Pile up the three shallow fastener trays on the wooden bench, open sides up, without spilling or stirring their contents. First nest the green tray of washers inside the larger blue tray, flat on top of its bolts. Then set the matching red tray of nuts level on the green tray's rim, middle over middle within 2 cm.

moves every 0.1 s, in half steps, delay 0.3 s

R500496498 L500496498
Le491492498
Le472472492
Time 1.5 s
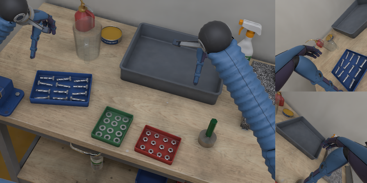C548 R568706462500600500529500596116t515473639i523611642m506611642r489611637e626718356 L436715488500600500471500404116t515527639i523389642m506389642r489388637e349750434

Le461458488
Le460456486
L499496496e473468490
Le487486495
hold
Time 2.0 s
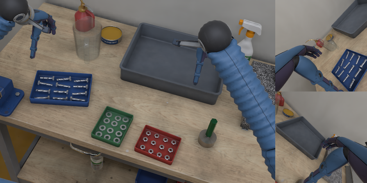C548 R568706462500600500529500596116t515473639i523611642m506611642r489611637e626718356 L436715488500600500471500404116t515527639i523389642m506389642r489389637e344744433

hold
hold
hold
L501496496
L511500495500506502500
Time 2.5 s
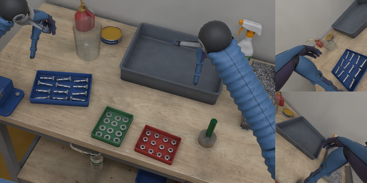C548 R568706462500600500529500596116t515473639i523611642m506611642r489611637e626718356 L436715488500600500471500404116t515527639i523389642m506389642r489388637e340739431

L530510489499518504500e512498506
L555520482498534509500e512490508
L577530470498548511500e517482511
L598542460498562511500e526480515
L611552448496572511500e528476516
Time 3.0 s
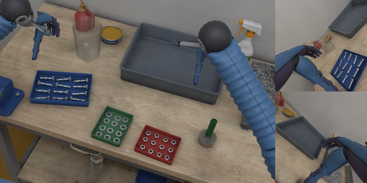C548 R568706462500600500529500596116t515473639i523611642m506611642r489611637e626718356 L440717487498600499462498407116t515527639i523389642m506389642r489388637e340739432

L618560439496580509500e533472517
L618568431493584506500e535468517
L614574423492582502500e535466517
L605574419493578497500e534464515
L593574422492572493500e532466513
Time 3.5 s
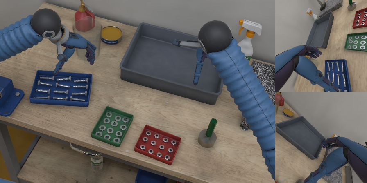C548 R568706462500600500529500596116t515473639i523611642m506611642r489611637e626718356 L466730475487599502416490447116t515527639i523389642m506389642r489388637e346732435

L580568427492564490500e529460510
L563564435491554488500e526468508
L551554444491544488500e524470507
L539546454493534489500e520478506
L528532469495524489500e517482504
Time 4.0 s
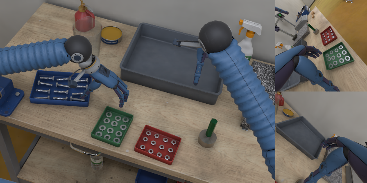C548 R568706462500600500529500596116t515473639i523611642m506611642r489611637e626718356 L492750455491600503401491510116t515527639i523389642m506389642r489388637e355721439

L516522478496516493500e511496504
L508510488e505504503
L501502494498502498500e507506503
L500498498e502504502
hold
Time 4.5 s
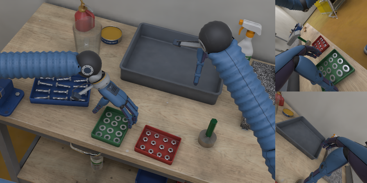C548 R568706462500600500529500596116t515473639i523611642m506611642r489611637e626718356 L500760447499600501406499534116t515527639i523389642m506389642r489388637e359714440

hold
hold
hold
L497494497
hold
hold
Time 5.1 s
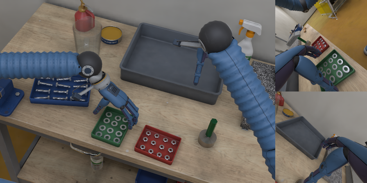C548 R568706462500600500529500596116t515473639i523611642m506611642r489611637e626718356 L501761446500600499406500535116t515527639i523389642m506389642r489388637e359713440

hold
L499504494
L498516490
L498532490502502500500
L498540492
L499534494
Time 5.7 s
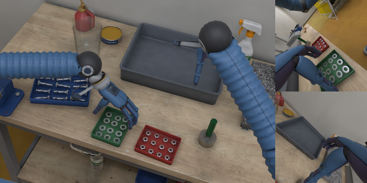C548 R568706462500600500529500596116t515473639i523611642m506611642r489611637e626718356 L500761446500600499406500535116t515527639i523389642m506389642r489388637e359713440

L497524497
hold
hold
L500496498
Lt500497501i500504500m500503500r500503500
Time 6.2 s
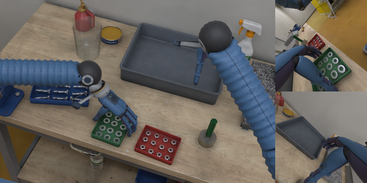C548 R568706462500600500529500596116t515473639i523611642m506611642r489611637e626718356 L500770444500600500407500536116t515527639i523389642m506389642r489388637e358718440

Lt500496502i500505500m500505500r500505500
Li500505500m500505500r500505500
Lt500496501i500505500m500505500r500505500
Lt500501500i500505500m500505500r500505500
Li500505500m500505500r500505500
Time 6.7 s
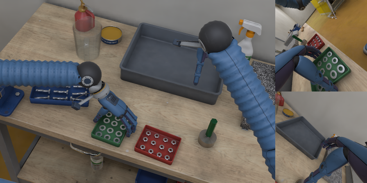C548 R568706462500600500529500596116t515473639i523611642m506611642r489611637e626718356 L500770444500600500407500536116t515524640i523393642m506393642r490392637e358718440

Li500501500m500505500r500505500
Li500499500m500505500r500505500
Lm500505500r500505500
Lm500505500r500505500
Lm500505500r500505500
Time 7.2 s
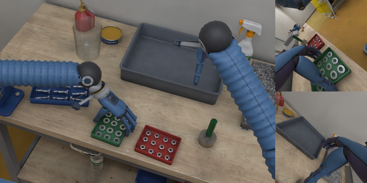C548 R568706462500600500529500596116t515473639i523611642m506611642r489611637e626718356 L500770444500600500407500536111t515525640i523399642m506399642r490399637e358718440

Lt500490503i500503500m500501500r500501500
Lt500484505i500506501m500501500r500501500
L498492498t500481506i500509501m500503500r500503500e504498501
L498482498t499485505m500507500r500504500e504494501
L496464501500498498500e502488500
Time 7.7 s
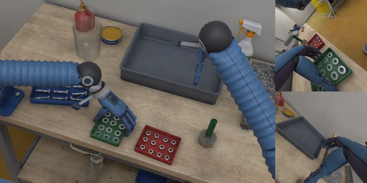C548 R568706462500600500529500596116t515473639i523611642m506611642r489611637e626718356 L500770444500600500407500536108t515524640i523399642m506403642r490403637e358718440

L493446504500494498500e495482497
L488438509500486500500i499506500e490472494
L480448513500474500500e479468488
L473464518500466500500
L470472523500462500500
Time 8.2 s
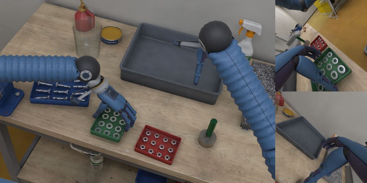C548 R568706462500600500529500596116t515473639i523611642m506611642r489611637e626718356 L500764445500600500406500534108t515524640i523401643m506401642r489402637e357715440

L469482525500462500500
L469484525500462500500
L469488525500462500500e474478483
L467490526502464500500
R499496496 L467492526502464500500
